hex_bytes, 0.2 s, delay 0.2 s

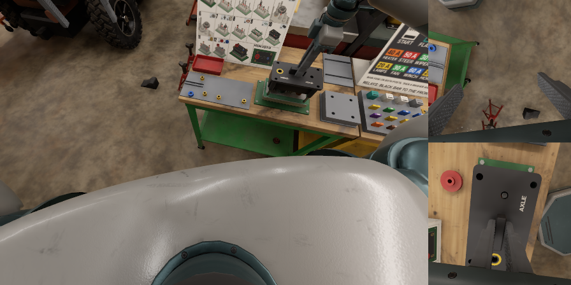R 324 408 446, 0 100 0, -24 0 -97, 16. L -369 260 489, 0 100 0, -98 0 -18, 128. Head -10 69. Camera 555, 0 93 36, 100 0 0

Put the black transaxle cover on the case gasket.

7FD802819800800800FF7800800800800800800000800800
